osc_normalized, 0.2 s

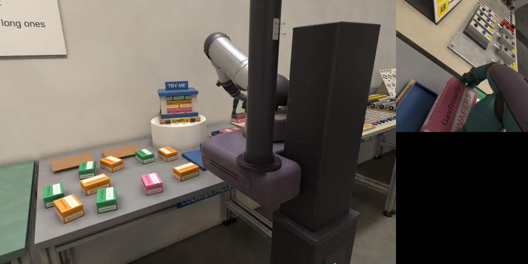R 634 -397 963, 2 -2 -100, 0 -100 2, 83, tips 15 -5 125, 24 94 127, 6 93 126, -10 43 56, -22 41 51. Base. Camera -392 490 1275, 82 -49 -29, -52 -86 -3

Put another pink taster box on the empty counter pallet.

[0.127, 0.013, -0.044, 0.000, 0.000, 0.000, -0.42, 0.000, 0.000, 0.000, 0.000, 0.000, 0.000, 0.000, 0.000, 0.000, 0.000, 0.000, 0.000, 0.000, 0.000, 0.000, 0.000, 0.000, 0.000]
